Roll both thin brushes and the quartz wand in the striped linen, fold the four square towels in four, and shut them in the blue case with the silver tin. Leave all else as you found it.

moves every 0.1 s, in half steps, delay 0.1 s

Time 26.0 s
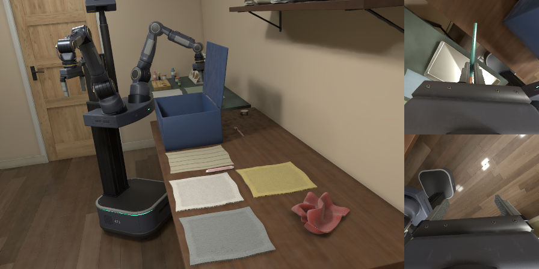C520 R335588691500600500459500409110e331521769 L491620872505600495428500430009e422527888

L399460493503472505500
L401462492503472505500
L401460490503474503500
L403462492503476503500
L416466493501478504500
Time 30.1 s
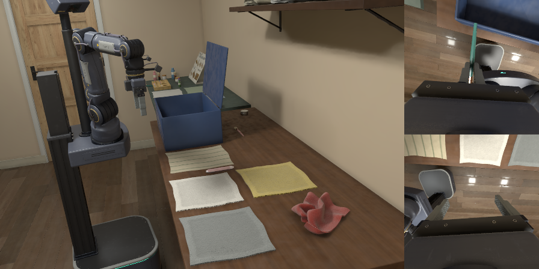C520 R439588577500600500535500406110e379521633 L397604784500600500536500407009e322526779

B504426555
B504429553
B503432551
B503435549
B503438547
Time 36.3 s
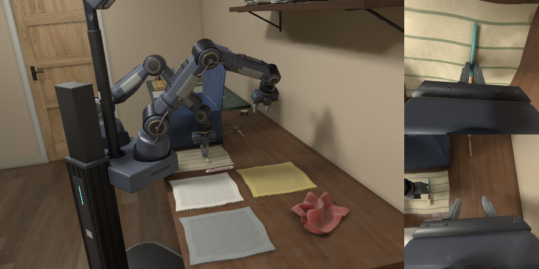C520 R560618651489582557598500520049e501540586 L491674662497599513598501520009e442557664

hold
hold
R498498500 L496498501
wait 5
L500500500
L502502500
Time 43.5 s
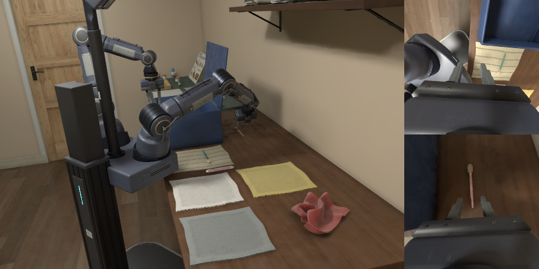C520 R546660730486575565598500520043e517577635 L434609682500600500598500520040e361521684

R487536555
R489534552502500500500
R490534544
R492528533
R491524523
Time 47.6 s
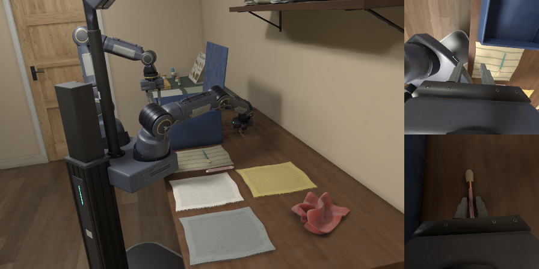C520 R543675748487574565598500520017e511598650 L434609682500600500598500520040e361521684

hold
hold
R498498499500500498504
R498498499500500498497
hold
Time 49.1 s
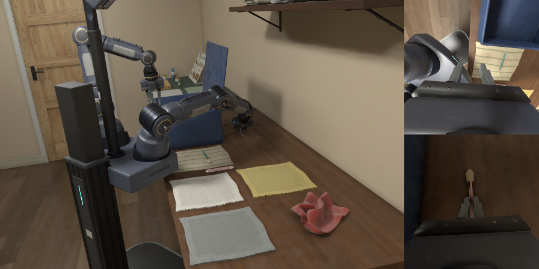C520 R543675747487575565598500520009e511598650 L434609682500600500598500520040e361521684

R502472483
R504456474502500501500
R505448464
R510444444
R513448422
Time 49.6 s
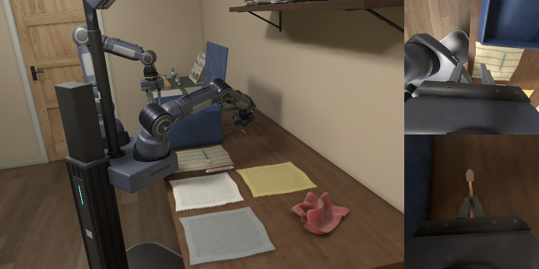C520 R544666741487574566598500520009e514589645 L434609682500600500598500520040e361521684

R514462410
R514474401
R514484401
R515484403
R516484401
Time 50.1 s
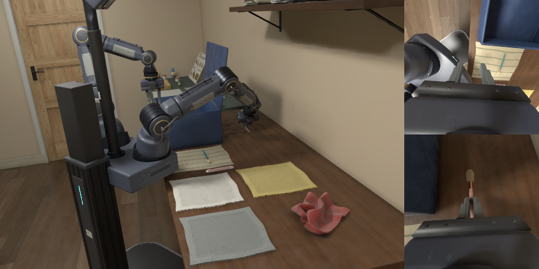C520 R548658717487574566598500520009e519573625 L434609682500600500598500520040e361521684

R514484401
R514484401
R515484403
R514484401
R508484403
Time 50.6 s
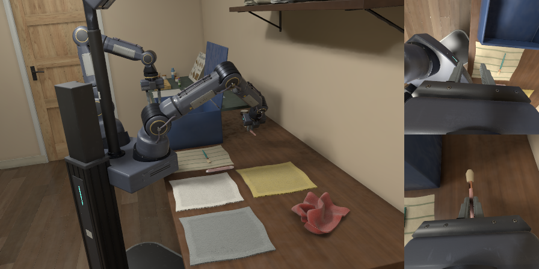C520 R553654691487574566598500520009e521565605 L434609682500600500598500520040e361521684

R486486413
R457490422
R427496446
R409500467
R401502478e475468475
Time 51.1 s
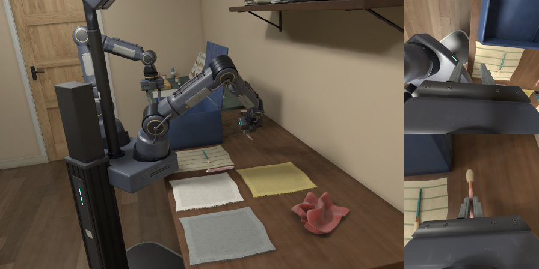C520 R543652672487574566598500520009e516557588 L434609682500600500598500520040e361521684

R398502479e475470475
R400502480e479478474
R400502478e482486471
R398502479e484490469
R398504479e488498470
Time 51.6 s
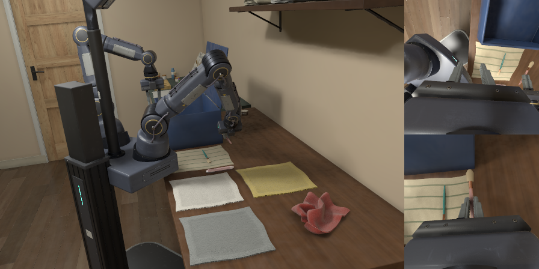C520 R517653667487574566598500520009e510550581 L434609682500600500598500520040e361521684

R400508480
R400512482
R412532487
R426552494
R444564498
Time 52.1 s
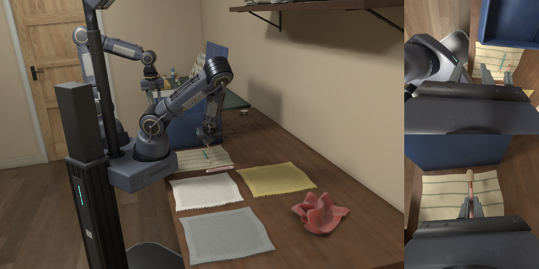C520 R492659663487574566598500520009e511555573 L434609682500600500598500520040e361521684

R467560500
R484550500
R494534500
R498518499
hold
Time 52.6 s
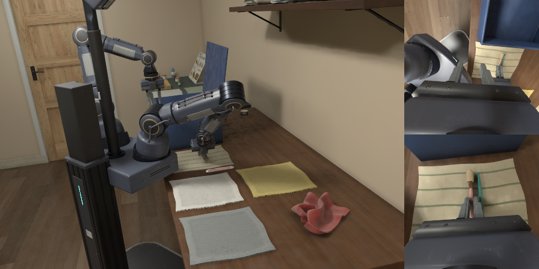C520 R487672663486574566598500520009e522577571 L434609682500600500598500520040e361521684

hold
hold
R498502500
R498504500
R498506500
R498506500
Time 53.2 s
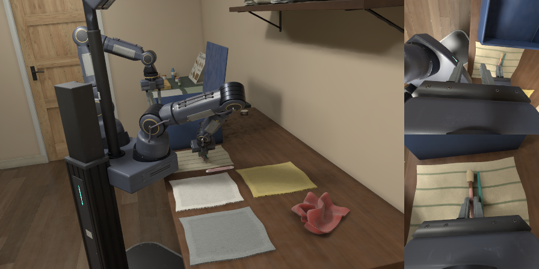C520 R487673663486574566598500520009e523579572 L434609682500600500598500520040e361521684

R498506499
R498504499
hold
R498500500
hold
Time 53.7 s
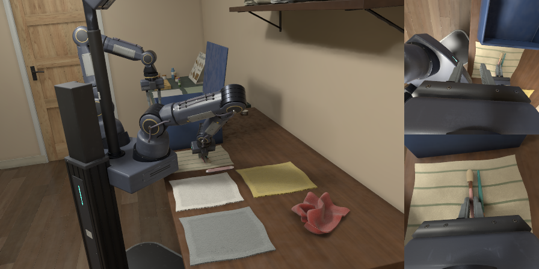C520 R487674663486574566598500520009e523581572 L434609682500600500598500520040e361521684

hold
R498498499500500498506
hold
R498498500500500500500
hold
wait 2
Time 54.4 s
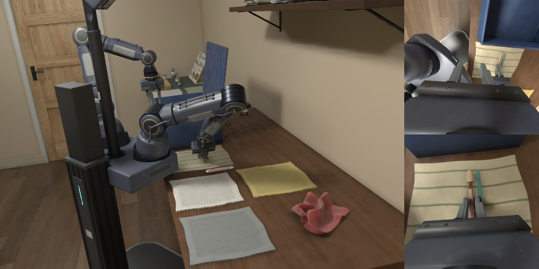C520 R487674663487574566598500520015e523581572 L434609682500600500598500520040e361521684

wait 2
R499486494
R499472488
R501456481498502500500
R506450476496508501503
R510460473493518504500e465436482
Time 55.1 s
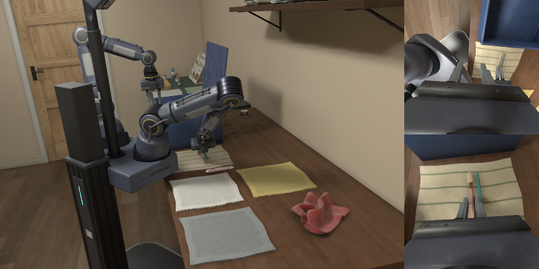C520 R487668660487575565598501519015e520573570 L434609682500600500598500520040e361521684

R513476472487526507505e470452489
R516488473486530510500e477462498
R516494473486530510506e480462503
R514496474488530509500
R514494474485530508500
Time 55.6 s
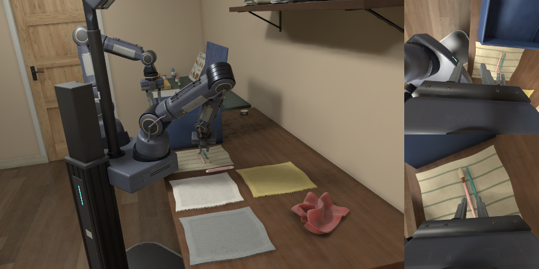C520 R491663653496581559599509494021e513559568 L434609682500600500598500520040e361521684

R515494471485532508500
R513494472485532508504
R512494472486530510500
R512494474486530510500
R514494474485530508500
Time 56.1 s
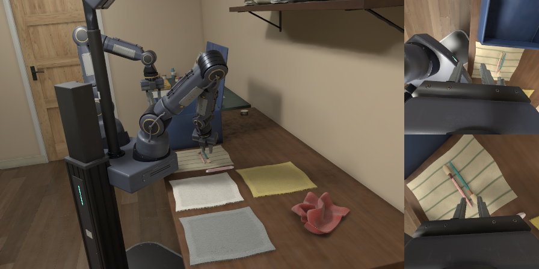C520 R495662646504588548593514465025e506549572 L434609682500600500598500520040e361521684

R513494472485530508504
R513494470486530510500
R511494470486530510500e465462532
R512494472485530508500e468468527
R512494472485530508504e472476520
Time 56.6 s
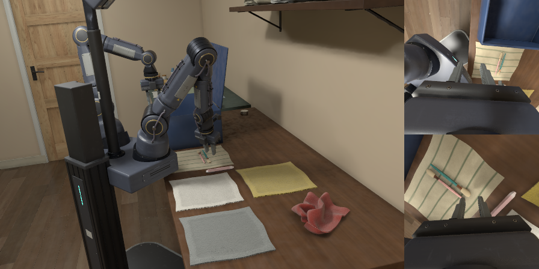C520 R499660639508594534578515439029e498538580 L434609682500600500598500520040e361521684

R513494472485532508500e480482509
R512494472486532510500
R509494471486530510500
R511492470486530510504
R512492472486530510500
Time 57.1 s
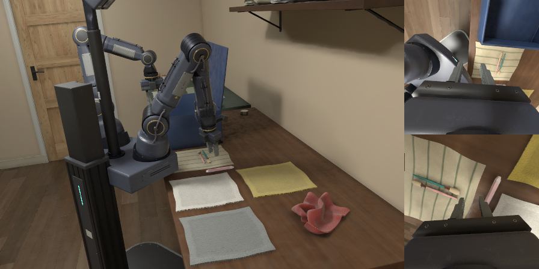C520 R503659631508598519557511419037e492534582 L434609682500600500598500520040e361521684

R509494471486532510500
R509494471485532508500
R509492471485530508504
R508492475487526507500
R505494480489522507500
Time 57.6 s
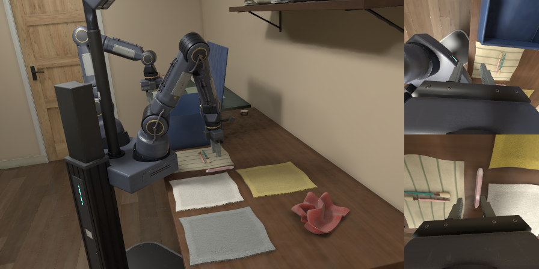C520 R506657624503600505532504405041e491533580 L434609682500600500598500520040e361521684

R504496484491518504500
R503496489495512503500
hold
hold
R498498499500500500500
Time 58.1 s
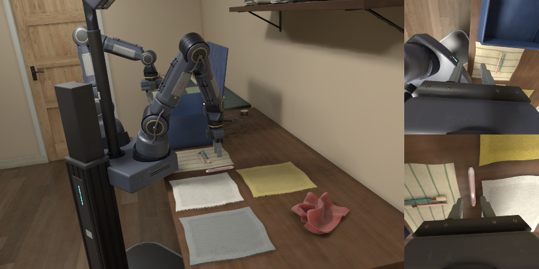C520 R507657621500600500521500402041e491533580 L434609682500600500598500520040e361521684

hold
hold
R500508500
R502518500500500500497
R503528497500500500507
R503536497500502498504
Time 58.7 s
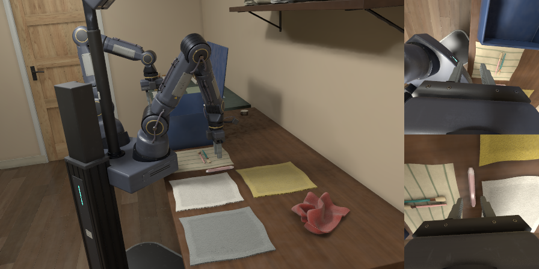C520 R507659621500600500520500402041e493535580 L434609682500600500598500520040e361521684

R503546497
R503552497
R501550498
R500542498
R500530498
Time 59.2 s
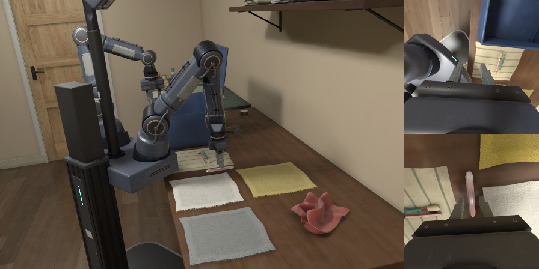C520 R508671620500600500520500402035e504542585 L434609682500600500598500520040e361521684

R498522499
hold
R498502499
hold
hold
